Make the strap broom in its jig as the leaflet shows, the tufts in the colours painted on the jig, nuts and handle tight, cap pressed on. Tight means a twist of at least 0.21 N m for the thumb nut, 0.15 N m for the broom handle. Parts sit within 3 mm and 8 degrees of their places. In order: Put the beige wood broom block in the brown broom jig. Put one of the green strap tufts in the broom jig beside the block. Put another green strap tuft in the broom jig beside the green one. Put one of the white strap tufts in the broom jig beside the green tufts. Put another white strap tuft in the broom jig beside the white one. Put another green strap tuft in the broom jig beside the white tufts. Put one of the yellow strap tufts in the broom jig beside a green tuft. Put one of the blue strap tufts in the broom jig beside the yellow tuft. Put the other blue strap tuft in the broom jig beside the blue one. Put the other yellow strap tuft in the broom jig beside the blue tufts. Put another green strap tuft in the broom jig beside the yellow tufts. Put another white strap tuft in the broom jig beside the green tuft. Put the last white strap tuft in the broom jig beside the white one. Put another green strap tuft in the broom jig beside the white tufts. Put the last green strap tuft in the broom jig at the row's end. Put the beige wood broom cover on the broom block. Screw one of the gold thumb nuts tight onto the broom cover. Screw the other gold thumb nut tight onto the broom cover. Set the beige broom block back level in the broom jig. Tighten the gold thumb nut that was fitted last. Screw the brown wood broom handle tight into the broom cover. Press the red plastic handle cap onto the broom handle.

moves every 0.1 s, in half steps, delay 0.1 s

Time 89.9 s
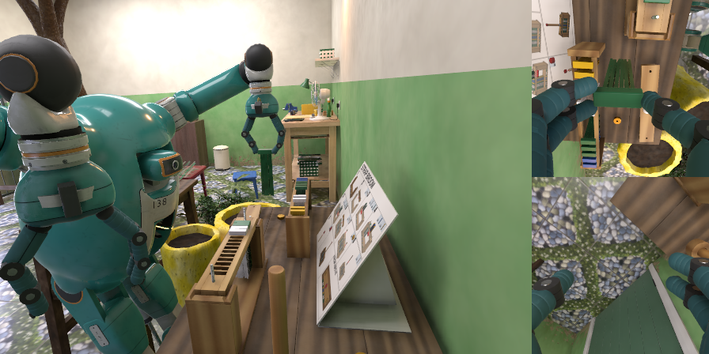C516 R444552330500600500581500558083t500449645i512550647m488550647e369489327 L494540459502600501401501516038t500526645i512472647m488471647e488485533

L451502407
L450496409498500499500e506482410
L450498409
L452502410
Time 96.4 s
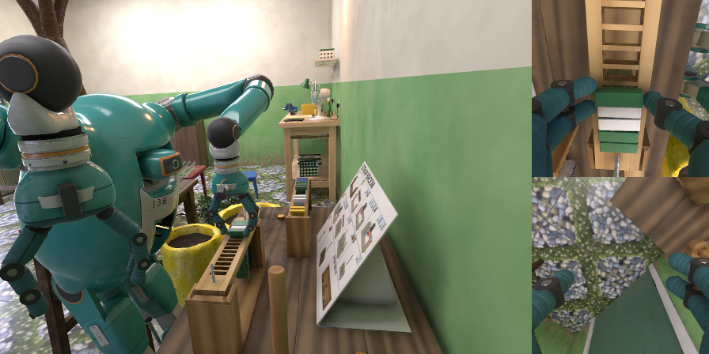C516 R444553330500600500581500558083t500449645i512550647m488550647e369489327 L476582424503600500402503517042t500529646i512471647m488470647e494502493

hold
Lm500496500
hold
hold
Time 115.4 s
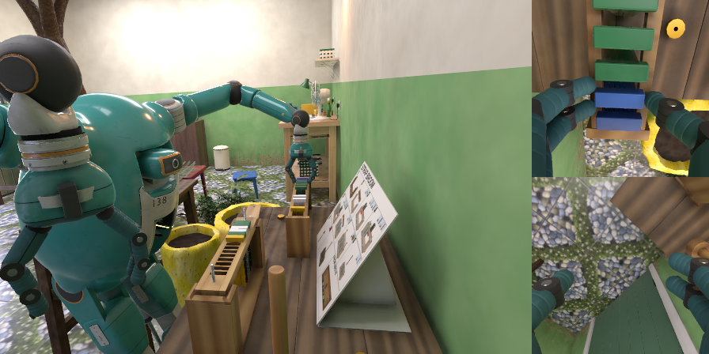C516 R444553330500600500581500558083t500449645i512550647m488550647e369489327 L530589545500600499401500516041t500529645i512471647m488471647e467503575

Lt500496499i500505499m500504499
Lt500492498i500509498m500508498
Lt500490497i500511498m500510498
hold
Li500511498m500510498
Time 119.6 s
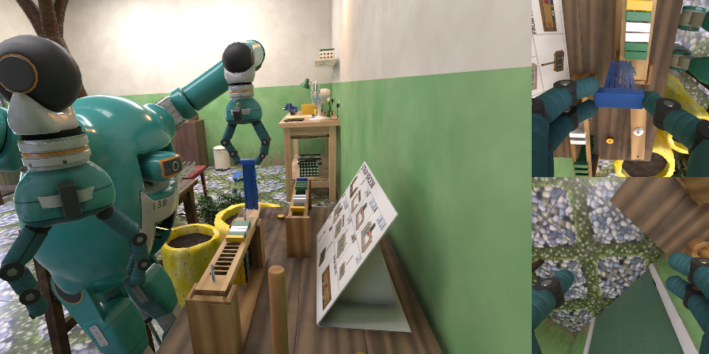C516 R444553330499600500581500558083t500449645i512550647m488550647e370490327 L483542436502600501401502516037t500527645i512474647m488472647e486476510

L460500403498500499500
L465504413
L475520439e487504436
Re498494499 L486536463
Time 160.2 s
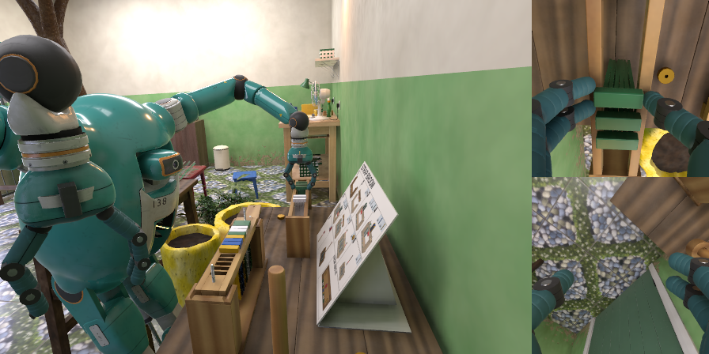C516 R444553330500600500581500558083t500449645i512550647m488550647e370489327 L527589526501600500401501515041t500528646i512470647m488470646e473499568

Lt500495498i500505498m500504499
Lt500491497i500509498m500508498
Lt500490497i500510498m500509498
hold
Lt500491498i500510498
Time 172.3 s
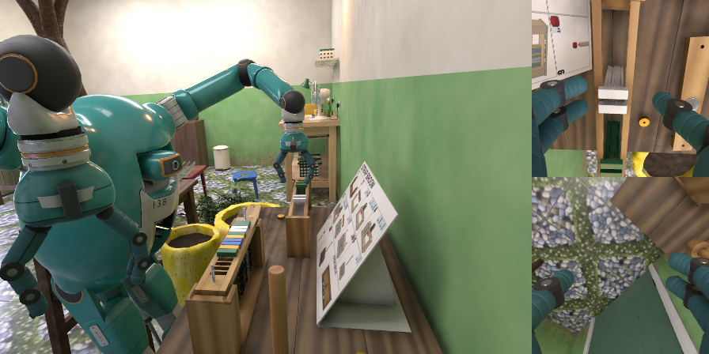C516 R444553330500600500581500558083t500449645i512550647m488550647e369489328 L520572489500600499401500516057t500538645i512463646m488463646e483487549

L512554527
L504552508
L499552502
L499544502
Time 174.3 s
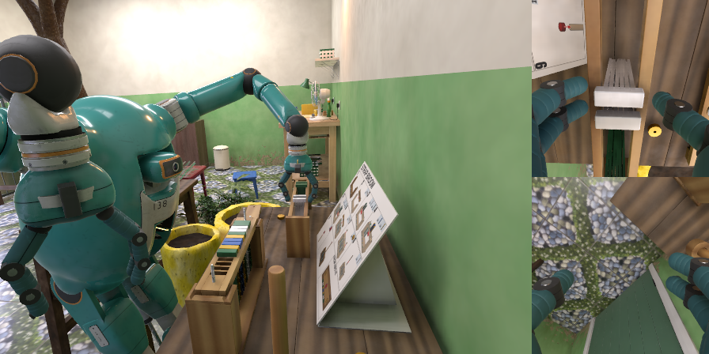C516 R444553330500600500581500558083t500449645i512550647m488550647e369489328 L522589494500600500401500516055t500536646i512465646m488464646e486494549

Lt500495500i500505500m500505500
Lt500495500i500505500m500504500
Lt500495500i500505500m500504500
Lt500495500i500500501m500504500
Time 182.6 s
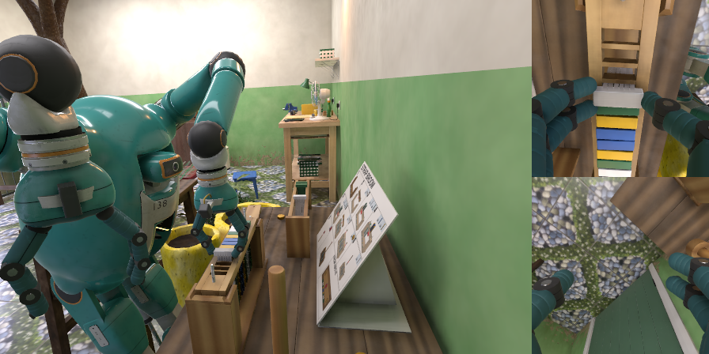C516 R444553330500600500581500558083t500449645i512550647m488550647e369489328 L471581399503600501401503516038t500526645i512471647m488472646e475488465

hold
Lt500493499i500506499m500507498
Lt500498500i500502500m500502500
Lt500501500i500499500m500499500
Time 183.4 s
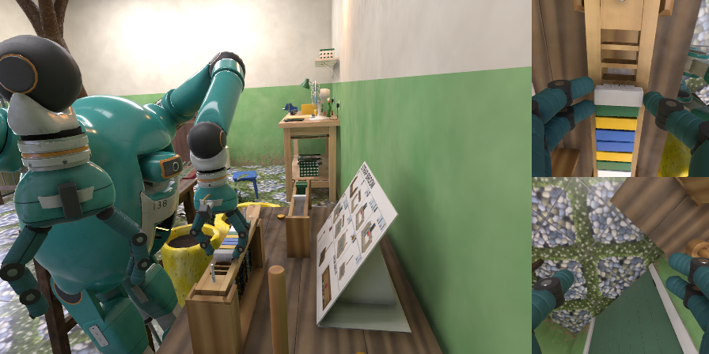C516 R444553330500600500581500558083t500449645i512550647m488550647e369489328 L471581399503600501401503516044t500530645i512468647m488469646e475488465

Lm500495500
Lt500506500
hold
hold
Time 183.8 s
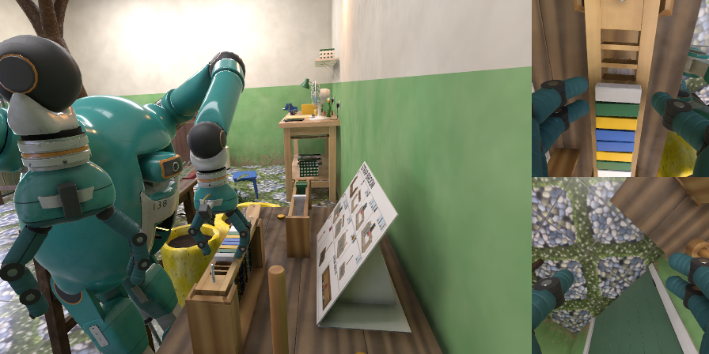C516 R444553330500600500581500558083t500449645i512550647m488550647e369489328 L471581399503600501401503516057t500537645i512463647m488464646e475488465

hold
hold
hold
L502492501
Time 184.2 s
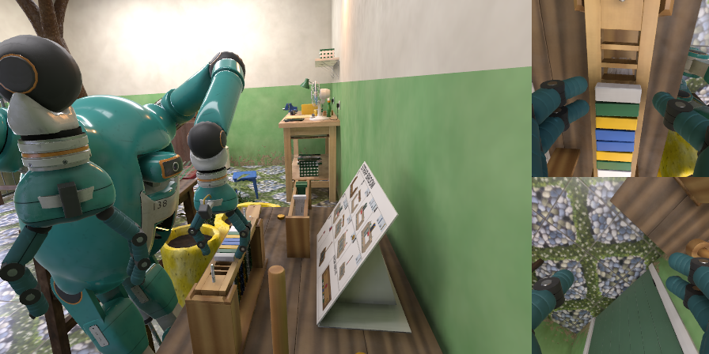C516 R444553330500600500581500558083t500449645i512550647m488550647e369489328 L471581399503600501401503516057t500538645i512463647m488464646e475488465

L502480501
L499458502e491472508
L499442504
L513444526
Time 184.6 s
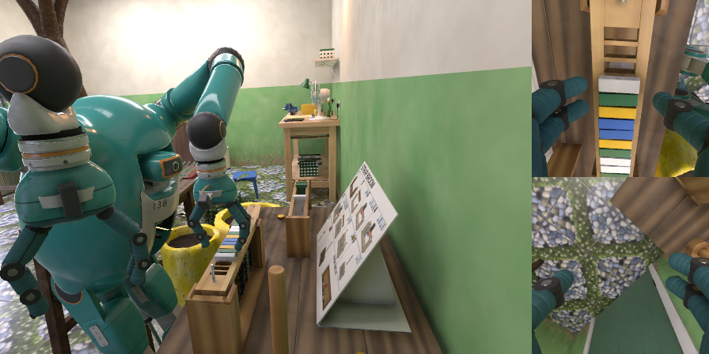C516 R444553330500600500581500558083t500449645i512550647m488550647e369489328 L471575399504600500401503516057t500538645i512463647m488464646e474485466

L527460553
L541478574
L544496586
L546504593e529484582
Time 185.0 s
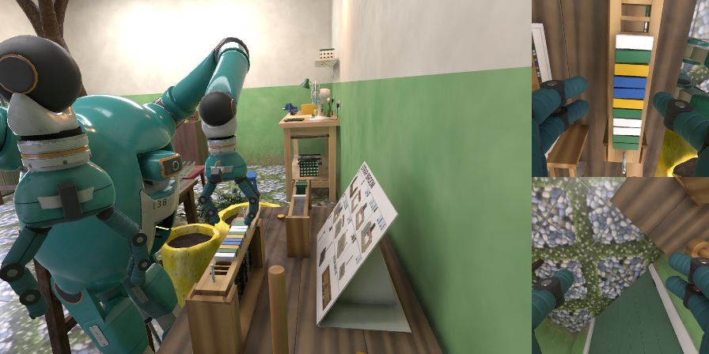C516 R444553330500600500581500558083t500449645i512550647m488550647e369489328 L479568414503600500401503516057t500538645i512463647m488464646e479477481

L547504592500500503500
L547502592e520490583
L549506593
L550500594
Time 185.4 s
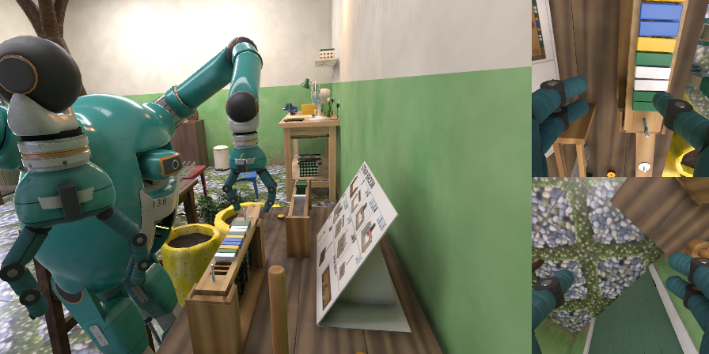C516 R444553330499600500581500558083t500449645i512550647m488550647e370489327 L489569434502600500401502516057t500538645i512463647m488464646e484475500

L547500594
L546504593502500501500e502502584
Re497504503 L544504592
Re498508506 L547502592500500500500
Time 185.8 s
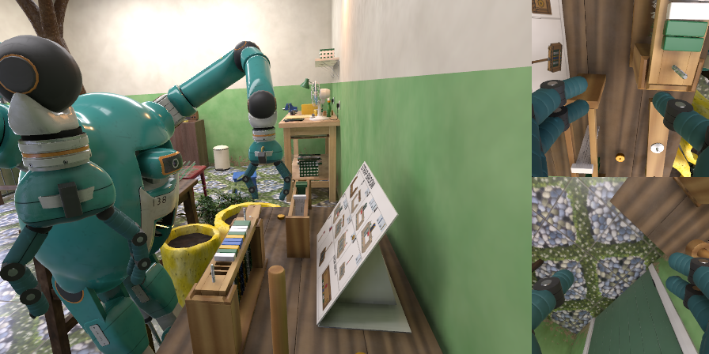C516 R444552330500600500581500558083t500449645i512550647m488550647e369487327 L500567453503600500401503516057t500538645i512463647m488464646e485475519

L544516595e500520580
L546504593
L547484589498500499500
L542510595
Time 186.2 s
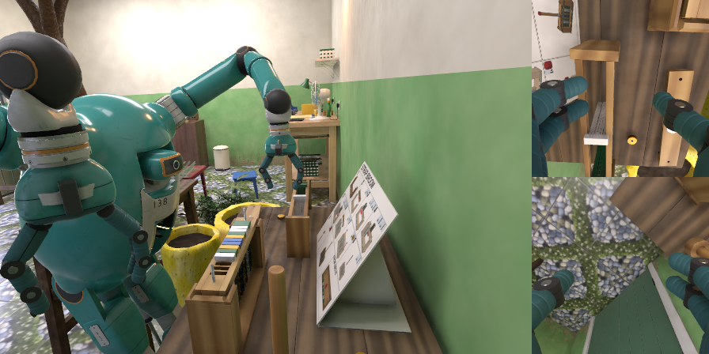C516 R444552330500600500581500558083t500449645i512550647m488550647e369489328 L509569471502600499401502516057t500538645i512463647m488464646e484477532

L549506593e481516565
Re498504506 L550504591
L545506588e481516549
L534526573
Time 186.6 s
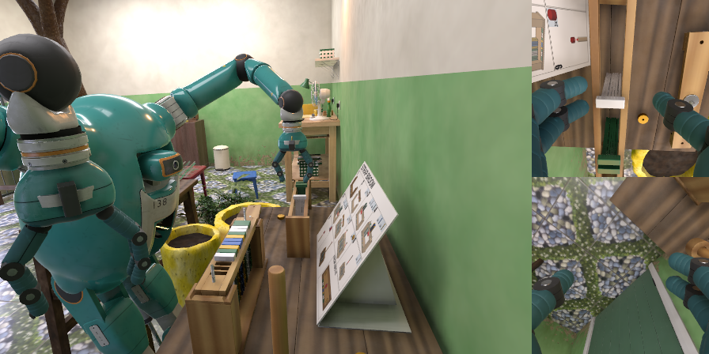C516 R444553330499600500581501558083t500449645i512550647m488550647e369489328 L519571491500600500401500516057t500538645i512463647m488464646e481482547

L526530547
L512556527
L504558511
L499550502
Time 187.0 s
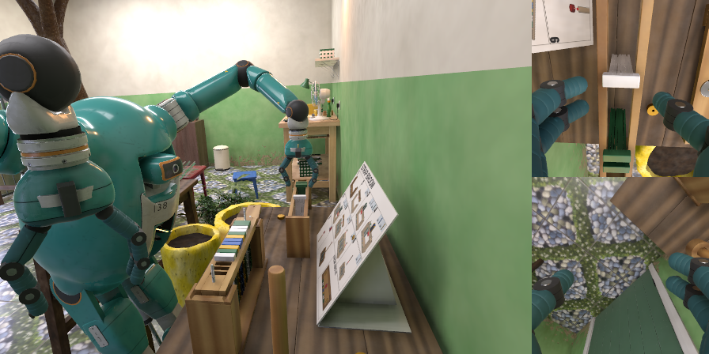C516 R444553330500600500581500558083t500449645i512550647m488550647e369490328 L523580500500600500401500516057t500538645i512463647m488464646e481487552

L498542499500500500500e512512489
L498532499
L501520498
L497518500
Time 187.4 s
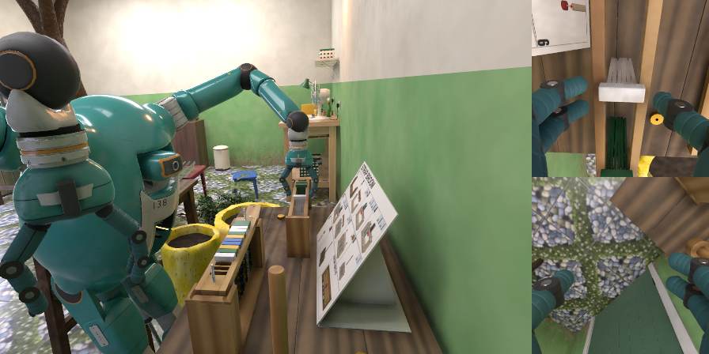C516 R444553330499600500581500558083t500449645i512550647m488550647e370489328 L523589500500600500401500516057t500538645i512463647m488464646e484491550

hold
hold
hold
L500500500
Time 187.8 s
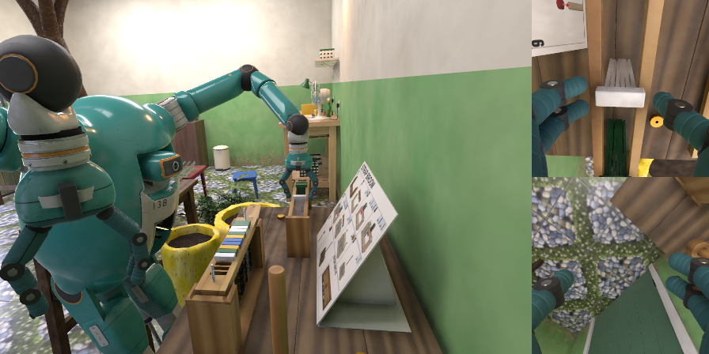C516 R444553330500600500581500558083t500449645i512550647m488550647e369489328 L523589500500600500401500516057t500538645i512463647m488464646e484491550

L499502502
hold
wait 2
Lt500495500i500505500m500505500
hold
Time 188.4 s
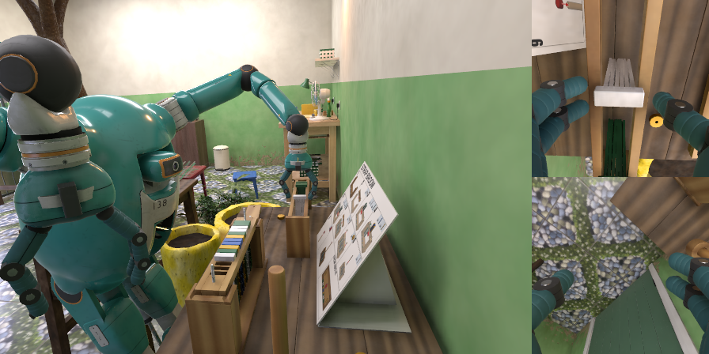C516 R444553330500600500581500558083t500449645i512550647m488550647e369489328 L523589501500600500401500516057t500538645i512463647m488464646e484491550

Li500505500
Lt500495500i500505500m500505500
Lt500496500i500505500m500505500
Lt500496500i500505500
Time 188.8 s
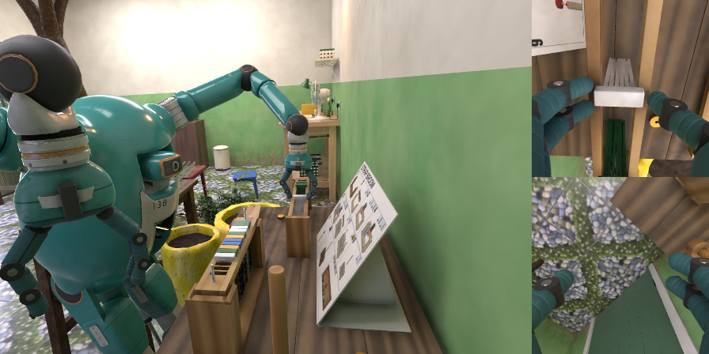C516 R444553330500600500581500558083t500449645i512550647m488550647e369489328 L523589501500600500401500516045t500531645i512469647m488469646e484491550

Lt500496500i500501500m500499500
Lt500496500m500499500
Lt500499500
Lt500498500i500505499m500504500
Lt500494498i500509498m500507499
Lt500490497i500512497m500510498
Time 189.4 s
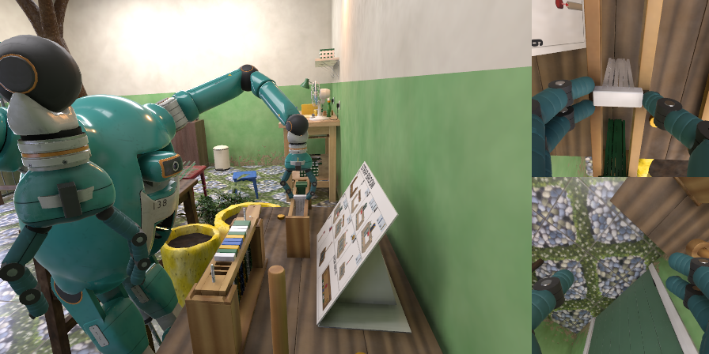C516 R444553330500600500581500558083t500449645i512550647m488550647e369489328 L523589500500600500401500516041t500528645i512470647m488470647e484491550

Li500510498
Li500511498m500510498
hold
hold
L497492500
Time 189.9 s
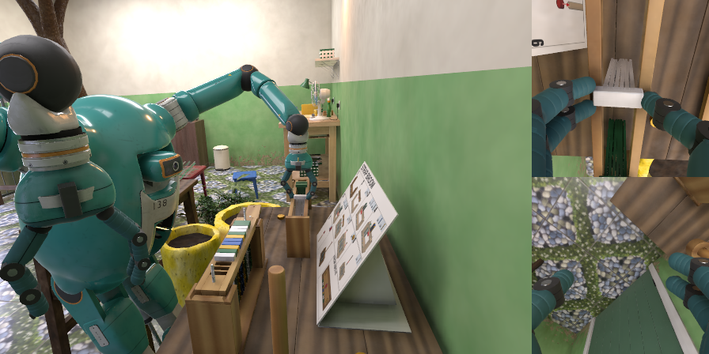C516 R444553330500600500581500558083t500449645i512550647m488550647e369489328 L523589500500600500401500516039t500527645i512470647m488470647e484491550

L497482500
L498472499
L498466499
L500452500
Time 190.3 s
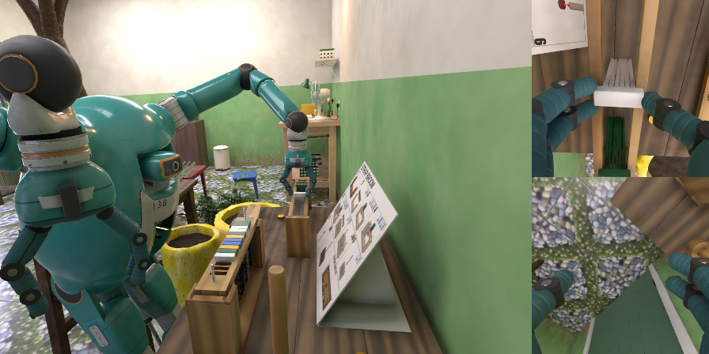C516 R444553330500600500581500558083t500449645i512550647m488550647e369489328 L522585500500600500401500516038t500527645i512471647m488472646e482489552

L503438500
L500424500e478470508
L499414502
L498408499
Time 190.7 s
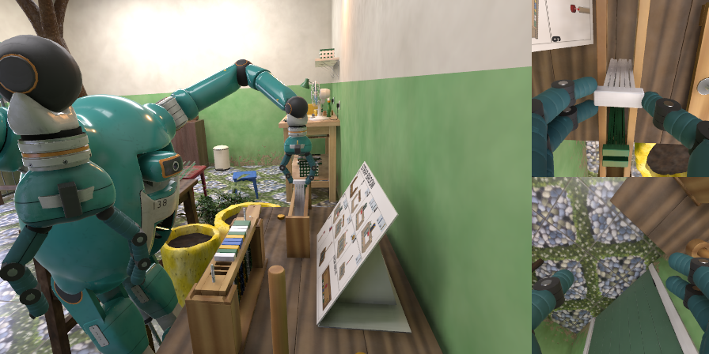C516 R444553330500600500581500558083t500449645i512550647m488550647e369489328 L523573500500600500401500516038t500527645i512472647m488472646e479485554

L498412496
L496410489e481470495
L489416478
L476438453
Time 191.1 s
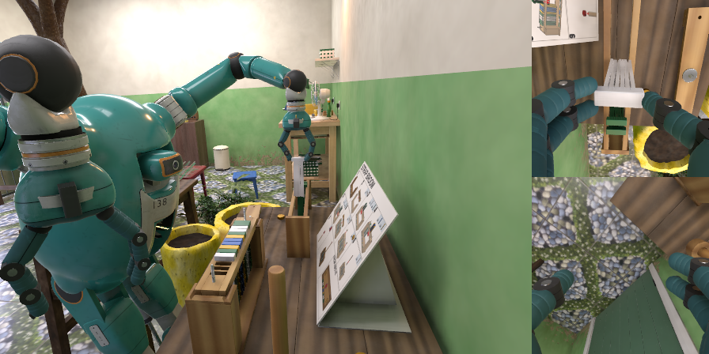C516 R444553330499600500581501558083t500449645i512550647m488550647e370490328 L522552499500600500401500516038t500527645i512472647m488472646e474478554

L469448427
L460482412e514470447
L458494405
L455498402e514472434
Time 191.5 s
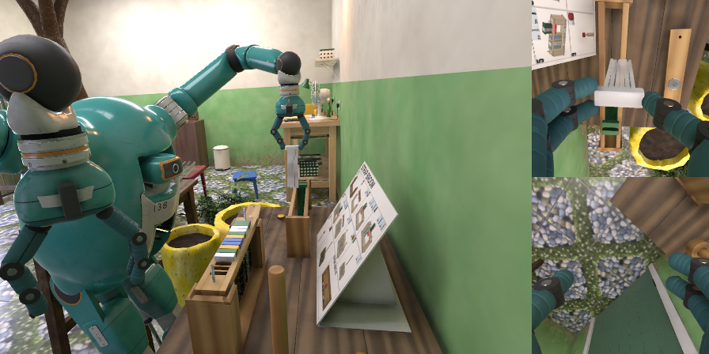C516 R444552330500600500581500558083t500449645i512550647m488550647e369489328 L514543483501600500401501516038t500527645i512472647m488473646e475471544

L453504406500500500500
L451496404
L451498404e508480427
L454500407
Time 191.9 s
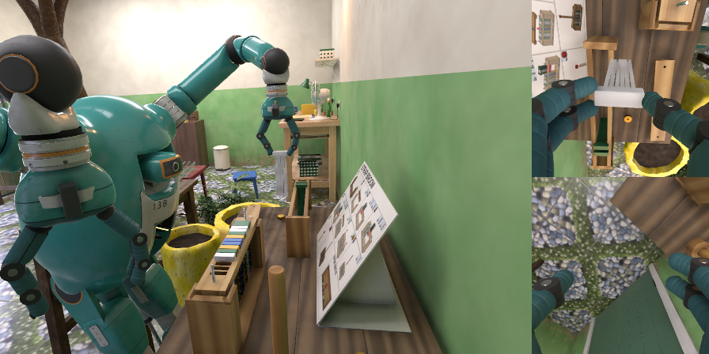C516 R444553330499600500581500558083t500449645i512550647m488550647e370489328 L504543463501600500401501516038t500527645i512472647m488473646e478467528

L456502405
L455502402e499490415
L455498402498500499500
L454498404
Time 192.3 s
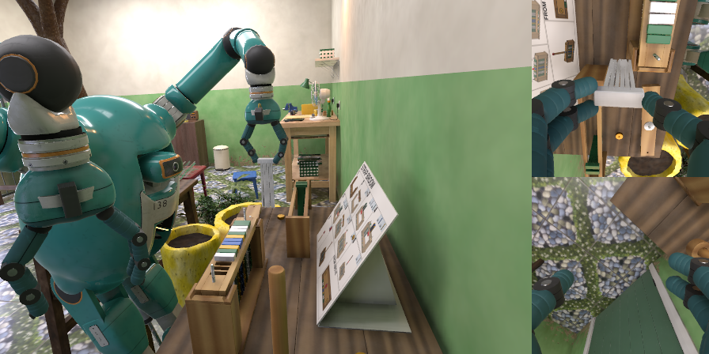C516 R444553330499600500581501558083t500449645i512550647m488550647e370489328 L494543442501600501401501516038t500527645i512472647m488473646e478465510

L453496408e485494416
L453500408
L454498404
L454500404
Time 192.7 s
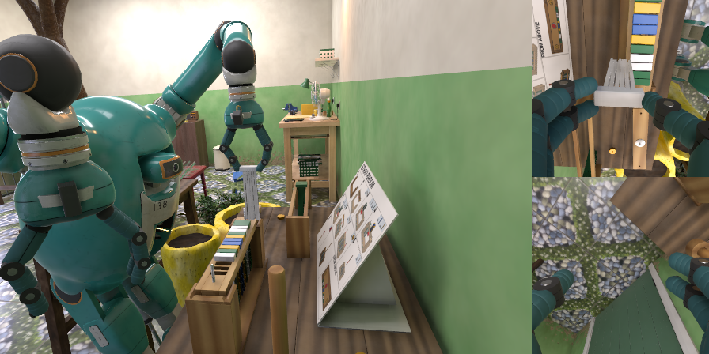C516 R444553330500600500581500558083t500449645i512550647m488550647e369489328 L485543425502600500401502516038t500527645i512472647m488473646e475464496

L454498404498500499500e469512411
L456496408
L460500416
L474516440
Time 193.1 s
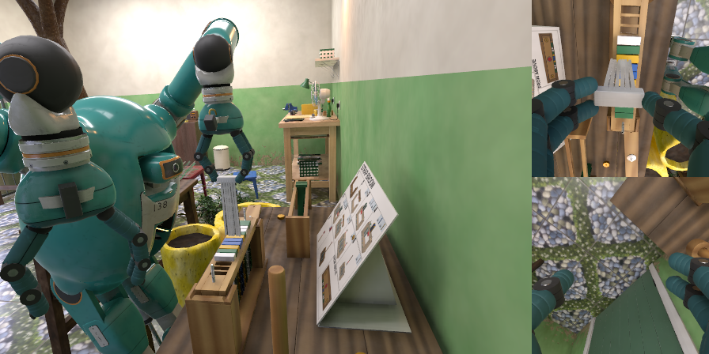C516 R444553330500600500581500558083t500449645i512550647m488550647e369489328 L474542402502600500401502516038t500527645i512472647m488473646e467469473

L486534466
L496536486
L498530496
L500522500
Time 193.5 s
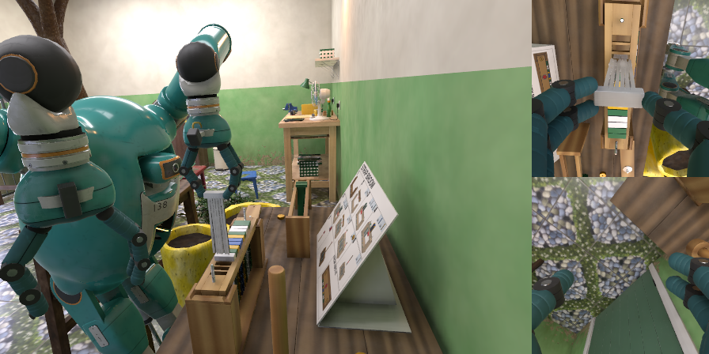C516 R444553330500600500581500558083t500449645i512550647m488550647e369489328 L471548395502600500401502516038t500527645i512472647m488473646e467473468

L502514501
L502506501
hold
hold
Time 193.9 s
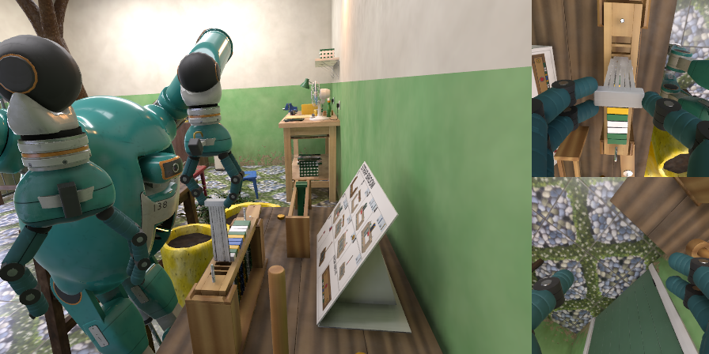C516 R444553330500600500581500558083t500449645i512550647m488550647e369489328 L471551395502600500401502516038t500527645i512472647m488473646e468474468

L501504498
L500508497
L500510497
L501508498501500498500e494498495
